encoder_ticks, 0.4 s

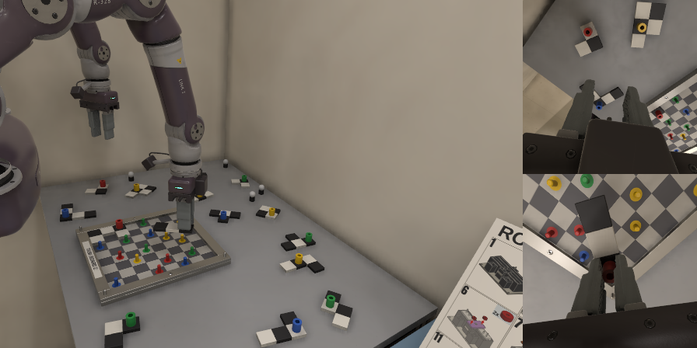R joints -22 45 23 94 0 18 61, 420 -44 93, 0 0 -100, 63 78 0, 16. L joints 30 14 32 111 0 22 4, 333 349 202, 0 0 -100, 57 -82 0, 36. Torso joints 822. Base. Camera 132 -739 533, 53 75 -39, 83 -55 7
1800,2557,2315,3121,2047,2248,2738,16,2394,2212,2413,3313,2051,2300,2099,36,822,0,0,2048

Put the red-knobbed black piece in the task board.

1800,2538,2334,3154,2064,2215,2910,0,2394,2212,2413,3313,2051,2299,2098,36,822,0,0,2048
